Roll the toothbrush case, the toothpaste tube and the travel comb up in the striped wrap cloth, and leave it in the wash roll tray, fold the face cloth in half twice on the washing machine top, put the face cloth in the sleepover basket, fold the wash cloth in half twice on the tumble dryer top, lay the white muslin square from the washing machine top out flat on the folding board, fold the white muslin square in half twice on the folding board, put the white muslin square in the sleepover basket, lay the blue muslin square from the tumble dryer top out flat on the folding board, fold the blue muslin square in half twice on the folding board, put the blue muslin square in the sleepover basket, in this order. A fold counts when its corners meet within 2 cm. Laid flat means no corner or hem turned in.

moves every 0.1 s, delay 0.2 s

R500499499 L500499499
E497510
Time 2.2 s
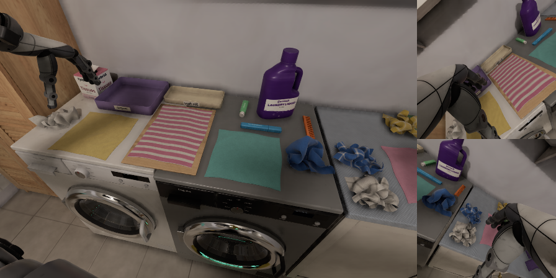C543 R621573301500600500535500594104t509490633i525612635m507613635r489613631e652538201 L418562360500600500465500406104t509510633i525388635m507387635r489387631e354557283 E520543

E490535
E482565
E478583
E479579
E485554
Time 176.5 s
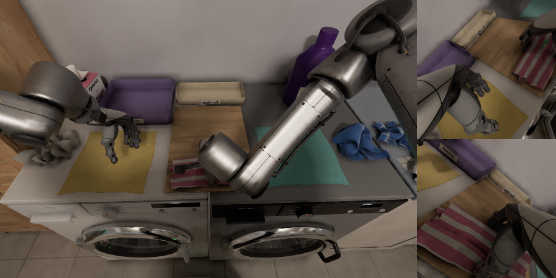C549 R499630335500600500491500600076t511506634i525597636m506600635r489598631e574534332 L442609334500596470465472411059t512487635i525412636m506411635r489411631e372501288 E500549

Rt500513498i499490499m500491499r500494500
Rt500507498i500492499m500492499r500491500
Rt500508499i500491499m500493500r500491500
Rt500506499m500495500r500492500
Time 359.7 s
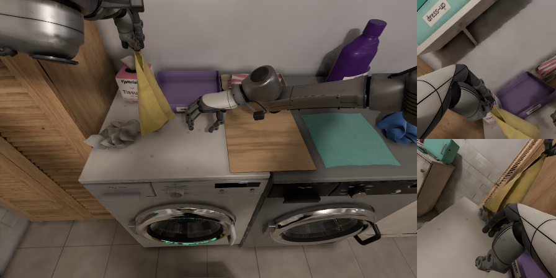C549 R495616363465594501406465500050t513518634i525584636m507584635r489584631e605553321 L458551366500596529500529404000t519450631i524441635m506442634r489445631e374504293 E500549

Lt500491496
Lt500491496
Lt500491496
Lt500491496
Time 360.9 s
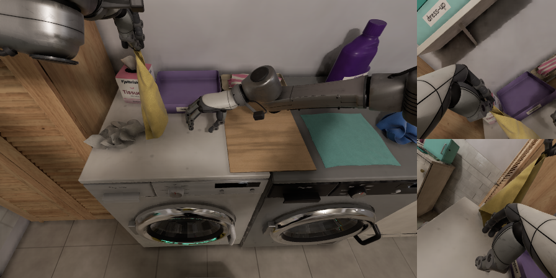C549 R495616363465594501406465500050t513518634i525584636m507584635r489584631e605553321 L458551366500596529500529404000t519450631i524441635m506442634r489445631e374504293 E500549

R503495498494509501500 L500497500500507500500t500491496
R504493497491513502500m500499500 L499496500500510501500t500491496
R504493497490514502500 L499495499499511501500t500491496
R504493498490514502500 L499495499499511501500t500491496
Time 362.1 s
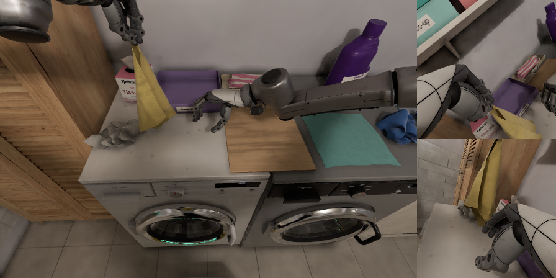C549 R498609362457590489421469553048t513519634i525583636m506583635r489584631e612544317 L458548367507597524465525410000t519450631i524441635m506443633r489445631e367505285 E500549

R504493497491513501500 L499495500499510501500t500491496
R504493497491514501500t500501500i500499500 L499495500499511501500t500491496
R504493498491514502500 L499495500499511500500t500491496
R504493498491513502500 L500496500499511500500t500491496
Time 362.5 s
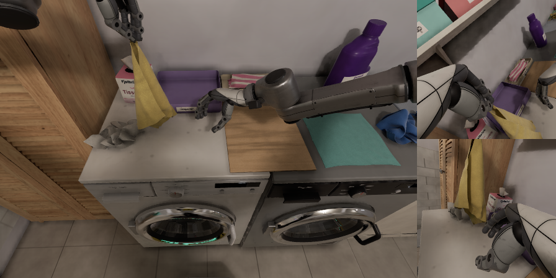C549 R499607361452587485434476571048t513519634i525583636m506582635r489583632e614539316 L457546367510597522451524416000t519450631i524441635m506443633r489445631e366505283 E500549

R504493497490513501500r500499500 L500496500499511501500t500491496
R504493497490513501500t500501500m500499500 L500495500499510501500t500491496
R504493498491514501500 L499495500499510501500t500491496
R504493498491513502500 L499496500499511501500t500491496e504497504
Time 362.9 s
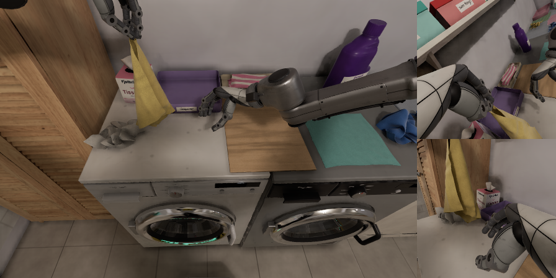C549 R501604360447583482450486585047t513519634i525582636m506582635r489583632e614533315 L457545368512597519437522425000t519450631i524441635m506443633r489445631e366504282 E500549

R504494497491513503500 L499495500499511501500t500491496
R501496497493511506500i500499500 L500495500499510501500t500491496
R497498497496508511500r500499500 L500496500499510501500t500491496
R495499497497506514500t500503500i500498500m500499500 L500496501499511501500t500491496
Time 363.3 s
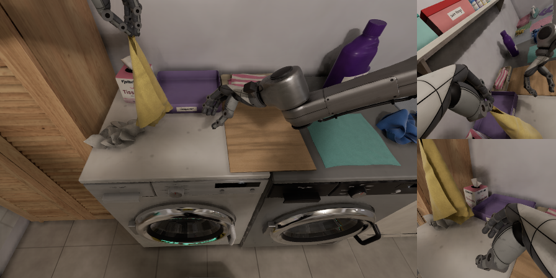C549 R502601360441578482468497595045t514520634i525582636m506581635r489582632e615528314 L457543368514598515426520436000t519450631i524441635m506443633r489445631e367503282 E500549

R495499498498506516500t500501500i500499500 L500495501499511501500t500491496
R495499498498507516500t500502500i500498500r500499500 L500495500499511501500t500491496
R501499499500499499500t500499500i500499500 L501499498500499500500t498508503i500500501m500497502r500502500
Rt500499500 Lt499505504i500503501m500501503
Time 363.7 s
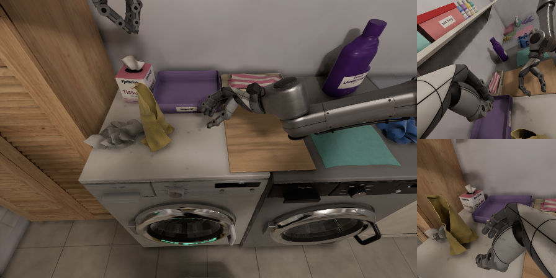C549 R499600359426565485479498598043t514522634i525580636m506580635r489581632e621544311 L456542368515598512417519448000t519450631i524441635m506444633r489445631e368504285 E500549

Rt500499500i500501500 Lt499504503i500505500m500501502r500499500
Lt500499501m500503500r500499500
Rt500501500 Lt501493498i499507498m500502499
Lt502485494i498510496m500504498
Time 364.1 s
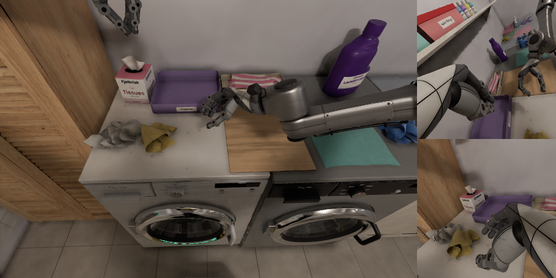C549 R500600359427566484478499598043t514521634i525579635m506580635r489580632e621543311 L456542368515598512417519447000t517456634i525443636m506444636r489446631e368504285 E500549

Lt502481492i498511495m500505497
Lt502482493i497511495
Lt502482493i497512495m500504498
Ri500499500m500499500r500499500 L500500499t502483493
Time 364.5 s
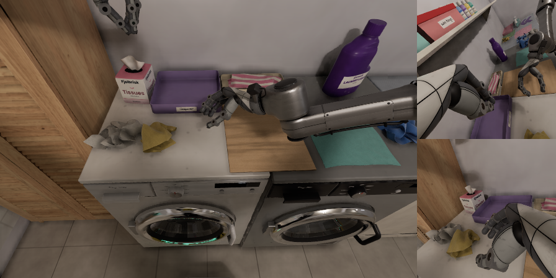C549 R500600359427566484478499598042t514522634i525580636m506580635r489580632e620543311 L456542368515598512417519447000t518453634i525444636m506446635r489445632e368504285 E500549

R497499502502497496500 L498508496t501486494i498510496m500502499r500499500
R493499505504492492500 L495519492499499501500t500494498i498506498m500501500
R489499507506489489500 L491527490498498501500t499505500i499498499m500495500r500495500
R488499508506488489500i500501500m500501500r500501500 L490529490499497501500t499505501i500497500m500497501r500498500
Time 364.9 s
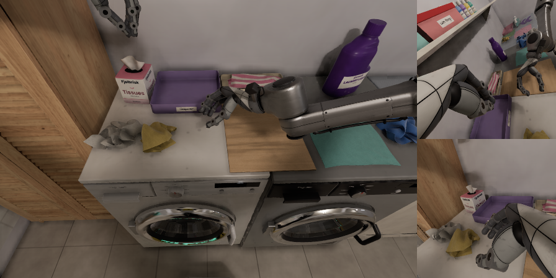C549 R499600360430569483475498597042t514522634i525579635m506579635r489580632e619542312 L456544368514598512417518447000t518452633i526444636m507446634r489445632e367505285 E500549

R489498508506488489500 L491528489499498501500t499505501i500496500m500495501r500496500
R490498508506488488500 L492528489498498502500i500499500m500498501r500499500e495505495
R490499508507488488500t500499500 L492528489498498502500t499505500i500497500m500496500r500495500
R490499508507488488500r500501500 L493528489499498502500t500502500i500499500m500499500r500499500
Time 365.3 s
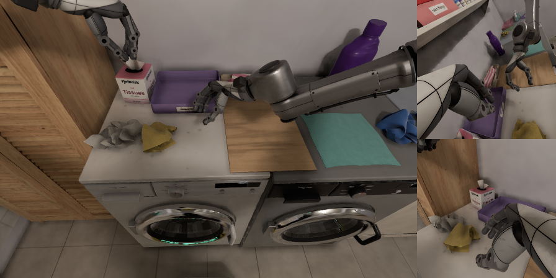C549 R495601363445581479458495590042t514522634i525580636m506580635r489580632e609528318 L452556364512599510419516444001t517458634i525440636m507441636r489441631e364508282 E500549

R490499508506488488500 L492529489499498501500t500503500i500497500m500497500r500497500
R489499508506489488500 L492528489498498501500t500499500i500500499m500499500r500500499
R489499507506489489500i500501500m500501500 L492528489498498502500t500503500i500497500m500496500r500496500
R490499507506488489500 L493528489499498502500t500501500i500499500m499500500r500499500
